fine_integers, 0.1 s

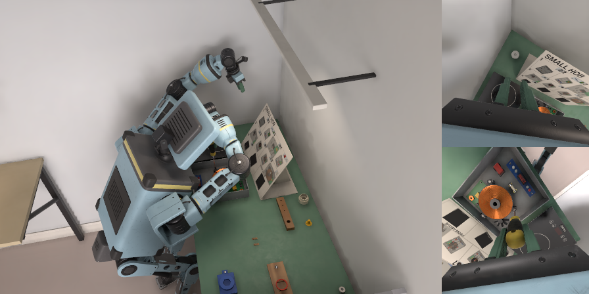R 396 97 220, 1 0 -100, -71 71 -1, 31. L 663 270 353, 29 -1 -96, 0 -100 1, 22. Base. Camera -68 -1159 1454, 28 67 -68, 89 -44 -8
39594,9709,22037,-11997,28925,-83,3110,66265,27028,35254,30939,36,4654,2205,0,0,0

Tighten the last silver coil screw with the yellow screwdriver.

39754,9666,21717,-6022,30744,-114,2160,66268,27004,35253,30940,34,4654,2205,5,-30,-3
